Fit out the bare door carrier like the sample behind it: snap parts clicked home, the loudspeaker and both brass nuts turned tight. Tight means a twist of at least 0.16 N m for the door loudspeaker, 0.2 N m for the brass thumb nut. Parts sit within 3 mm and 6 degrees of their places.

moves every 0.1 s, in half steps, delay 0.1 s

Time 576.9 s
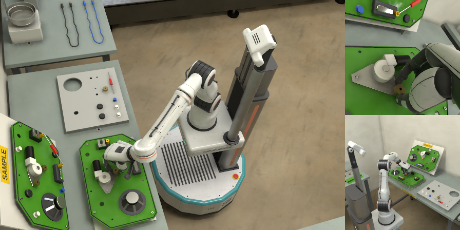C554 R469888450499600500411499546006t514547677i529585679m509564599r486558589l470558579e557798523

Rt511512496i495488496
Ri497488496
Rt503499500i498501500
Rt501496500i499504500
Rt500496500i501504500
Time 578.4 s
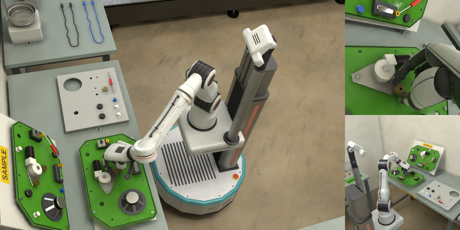C554 R469888450499600500411499546000t506552677i537580678m509564599r486558589l470558579e557798523

Rt511507498i493492496
Rt512508497i493492496
Rt513509497i494491496
R502498502t512510497i494490496
Rt512511497i495489496
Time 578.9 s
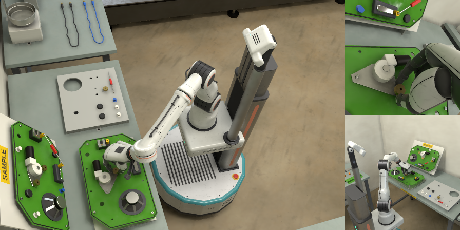C554 R469888450499600500411499546007t514546677i529586679m509564599r486558589l470558579e557798523

Ri496488496
Rt504500500i497500500
Rt502497500i499503500
Rt501496499i500504499
Rt497497499i503502499
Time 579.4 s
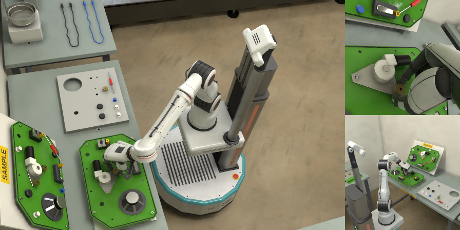C554 R469888450499600500411499546012t521543677i522590679m509564599r486558589l470558579e557798523

Rt490500500i509499500
Rt484505500i514495500
Rt485509500i514492500
Rt492509500i508492500
Rt502510500i500491499
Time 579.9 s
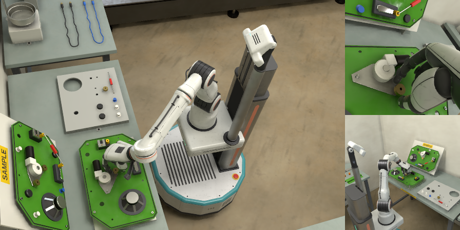C554 R469888450499600500411499546005t503547677i539584678m509564599r486558589l470558579e557798523

Rt508512499i494488497
Rt510511498i494488496
Rt510507499i495492497
Rt511506499i495492497
Rt512506499i494493497
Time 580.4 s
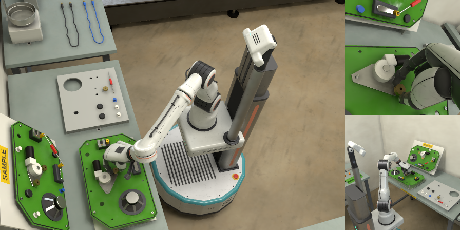C554 R469888450499600500411499546000t506552677i537580678m509564599r486558589l470558579e557798523

Rt512507498i493492497
Rt513508497i493492496
Rt513510497i494491496
Rt512511496i495489496
Rt511512496i496488496
